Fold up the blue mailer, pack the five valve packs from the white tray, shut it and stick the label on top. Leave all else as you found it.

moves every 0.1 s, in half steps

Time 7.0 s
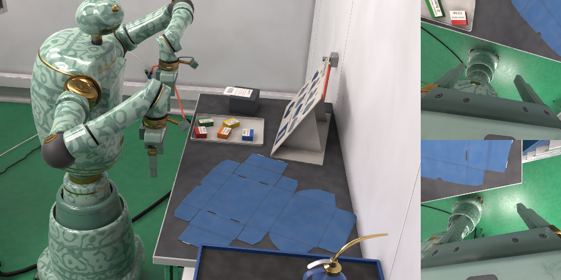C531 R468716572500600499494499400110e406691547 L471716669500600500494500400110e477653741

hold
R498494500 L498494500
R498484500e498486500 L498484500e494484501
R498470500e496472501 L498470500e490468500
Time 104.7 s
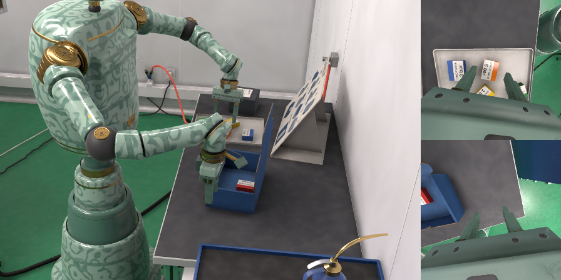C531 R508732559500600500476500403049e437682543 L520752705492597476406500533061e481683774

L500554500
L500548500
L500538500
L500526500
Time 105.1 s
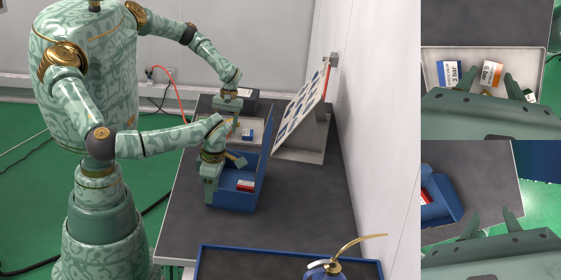C531 R508732559500600500476500403049e437682543 L520763705492597476405500532061e481688772

L498512500
hold
hold
L500498500500500500460
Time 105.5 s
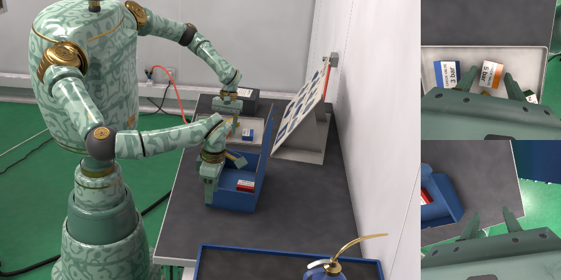C531 R508732559500600500476500403049e437682543 L520764705492597476405500532061e481689772

L500498500500500500460
L500500500500500500460
L500500500500500500490
L498500500500500500490
L498500500500500500490
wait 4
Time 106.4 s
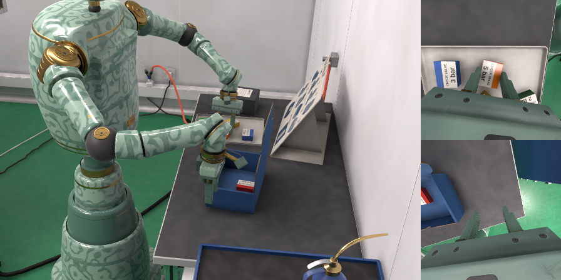C531 R508732559500600500476500403049e437682543 L520764705492597476405500532041e481689772

L500452500500486500500
L502408500500470500500
L503396495500450500500
L504410487498434502500
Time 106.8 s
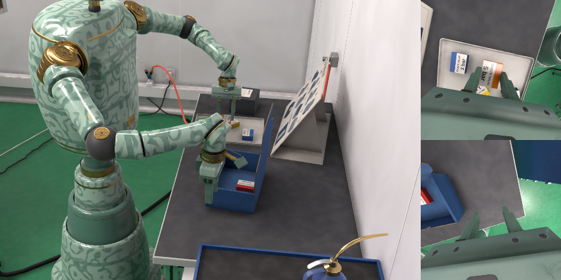C531 R508732559500600500476500403049e437682543 L521748704500597475400501505041e480682776

L512428467498426502500
L518446448498424502500
L521468431498424502500
L523484422498424502500
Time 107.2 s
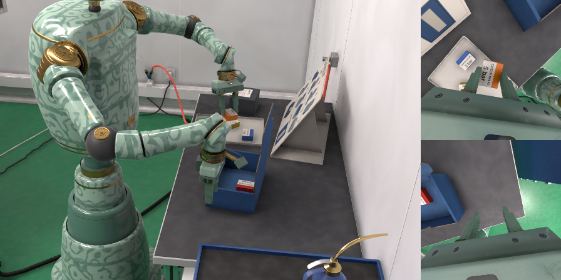C531 R508732559500600500476500403049e437682543 L525738693512597478412500452041e485681772

L523494420500424500500
L523498422500424500500
L523498422498424500500
L523498420498426500500
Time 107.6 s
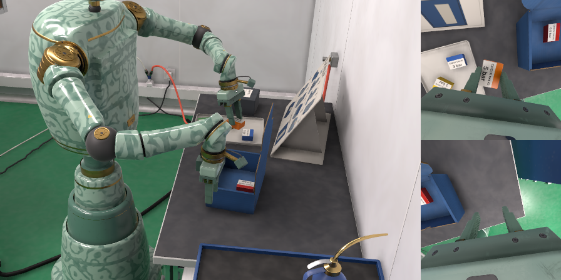C531 R508732559500600500476500403049e437682543 L530738676522597488451501413041e496685754

L523496410498438500500
L525496399498456500500
L528496384500476500500
L530498374
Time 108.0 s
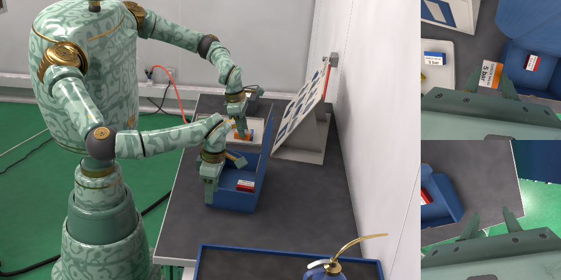C531 R508732559500600500476500403049e437682543 L537738654525597495476501403041e503685730

L530508372498498500500
L529526380
L520566415
L509602453
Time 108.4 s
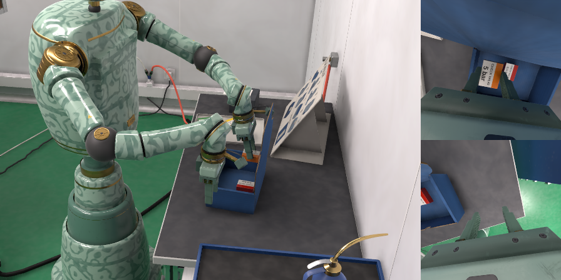C531 R508733558500600500476500403049e437682543 L542744633524597495477501403041e501687703

L503604485
L502582498
L500556502
L498538502500502500511
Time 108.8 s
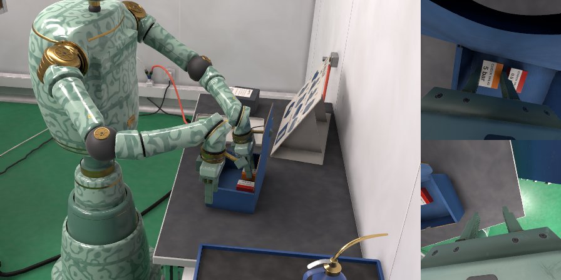C531 R508732559500600500476500403049e437682543 L542762631525597495477501403041e496693697

L498520502
hold
hold
L498448502e518478521
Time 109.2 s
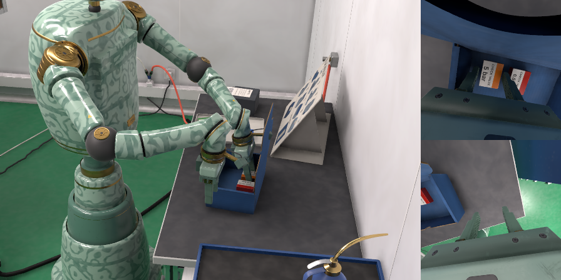C531 R508733559500600500476500403049e437682543 L542764631524597495476501403052e495694696

L500398508e534460536
L502382532
L502402563500500500505
L504438595
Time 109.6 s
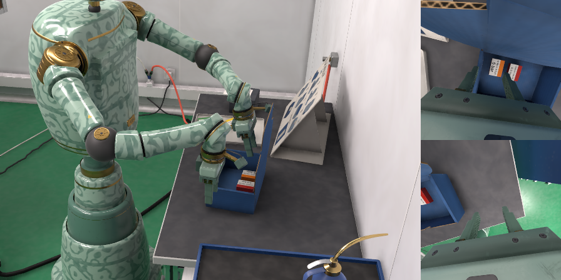C531 R508733559500600500476500403049e437682543 L542744637525597494476500403054e502687708

L506474613500504500506
L506496613500522502500
L503502599502544500500
L501504589502560500500
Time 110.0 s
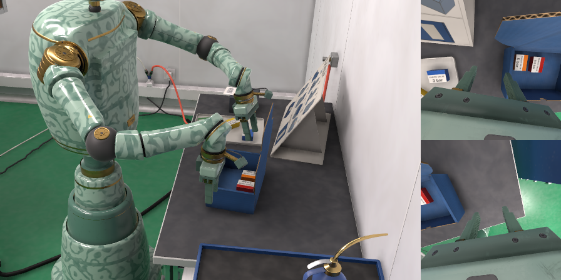C531 R508733559500600500476500403049e437682543 L543741661524597489456500410060e502687732

L502502583502568500500
L502504581502570500500
L502504581500570500503
L500504582500570500500
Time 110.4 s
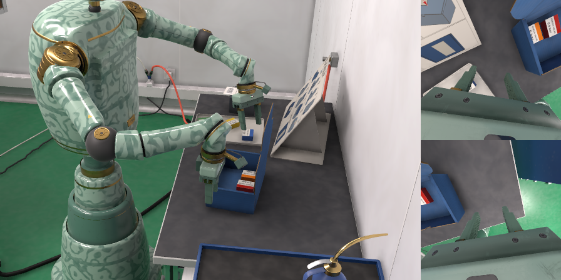C531 R508732559500600500476500403049e437682543 L544742676516597480421500438063e497687749

L500504582502570498500
L499506580502570498500
L499514580502570500500
L500534571500566500500
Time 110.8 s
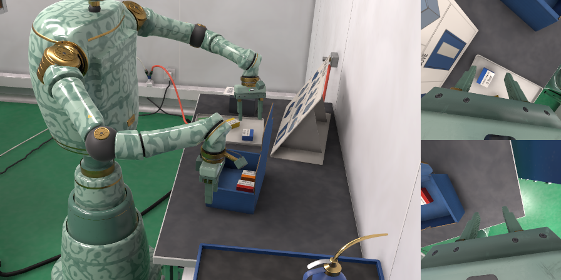C531 R508732559500600500476500403049e437682543 L543744693504597475401500485063e492685760

L499550559500556498500
L499536535500532498500
L498512513502512500500
L498500502502502500500
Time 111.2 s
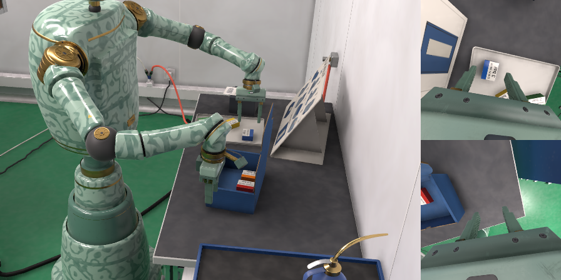C531 R508732559500600500476500403049e437682543 L543751702497597474401500511063e490687762

hold
L498504502
L496524509500508500500
L495544517500516500500
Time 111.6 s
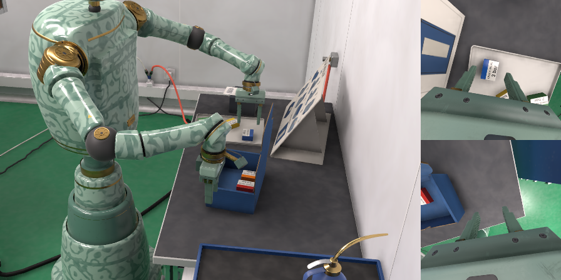C531 R508732559500600500476500403049e437682543 L543754703496597475401500515063e489688762

L496552513
L497550505
L498538500
L500524500
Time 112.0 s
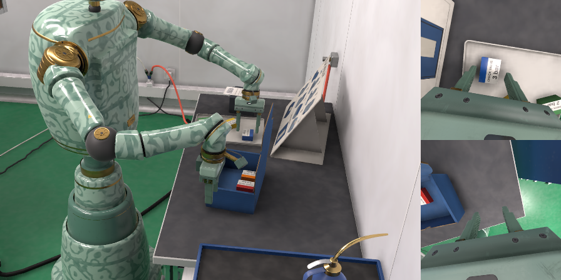C531 R508732559500600500476500403049e437682543 L542763704495597475402500518063e488692760

L500512500
hold
hold
L498498500500500500460
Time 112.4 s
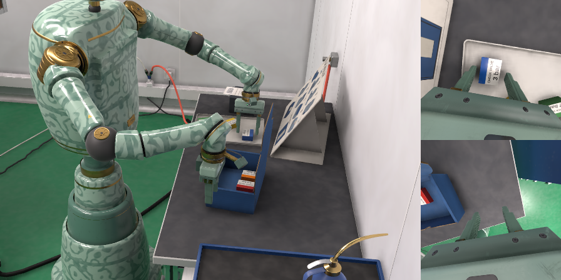C531 R508732559500600500476500403049e437682543 L542764704495597475402500518063e488693759

L498498500500500500460
L500498500500500500460
L500500500500500500490
L500500500500500500490
L500498500500500500490
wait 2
L498500500
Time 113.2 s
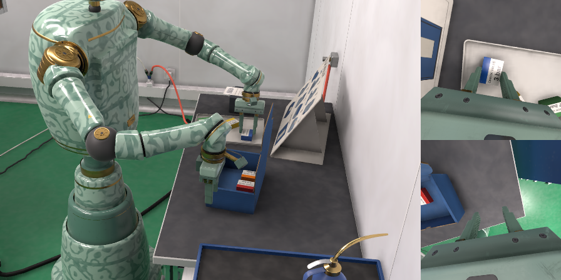C531 R508732559500600500476500403049e437682543 L542764704495597475402500518041e488693759

hold
hold
L500448500500492500500
L500398498500480500500
L498380488500460500500
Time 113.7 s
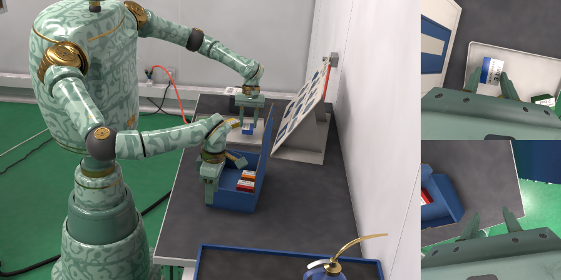C531 R508733559500600500476500403049e437682543 L543754704498597475401501511041e488689763

L493398473498440502500
L488428441498430502500
L481460414498428502500
L478482398498428502500
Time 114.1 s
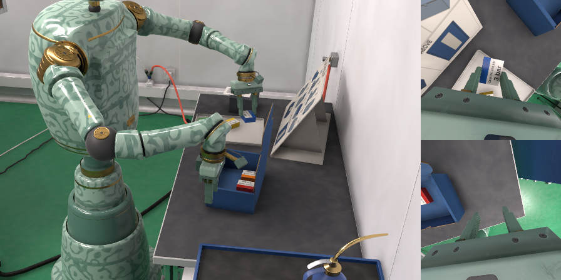C531 R508732559500600500476500403049e437682543 L541739693509597476406500465041e491683763

L477492394498428502500
L475496395498428500500
L474496397498428500500
L474498397498428502500
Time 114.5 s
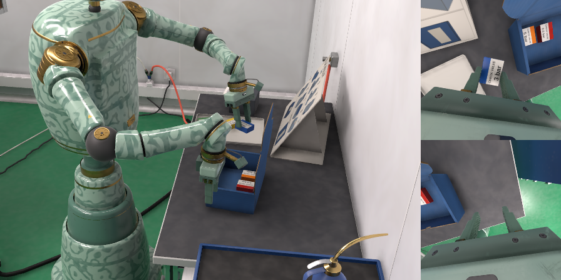C531 R508732559500600500476500403049e437682543 L537738674519597483432500427041e499686747

L474498397498430502500
L473498393500444500500
L470496388500460500500
L468496380498478500500
